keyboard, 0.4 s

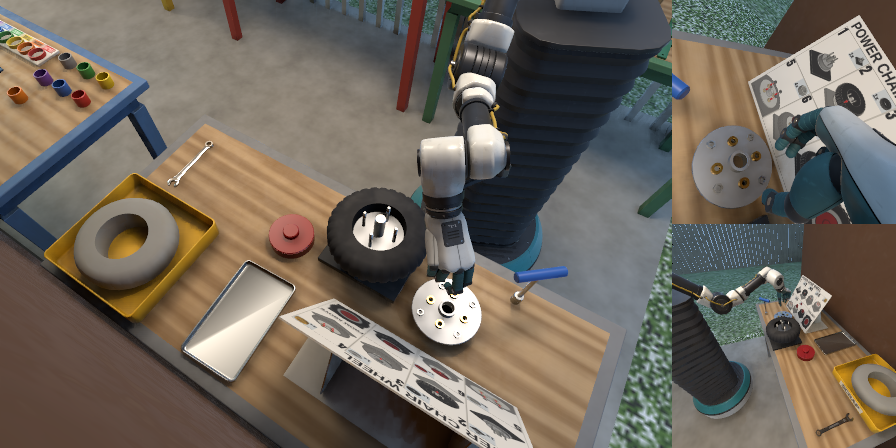R 199 711 323, 1 100 0, 22 0 -98, 43, tips 15 17 124, 24 75 125, 6 75 125, -10 40 66, -22 39 60. Base. Camera 887, -1 86 51, 100 1 0

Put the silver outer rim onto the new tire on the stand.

> d20 f71 s26 q1 x2 thumb 0 -2 1 middle 0 0 1 ring -1 0 0 little 1 0 1
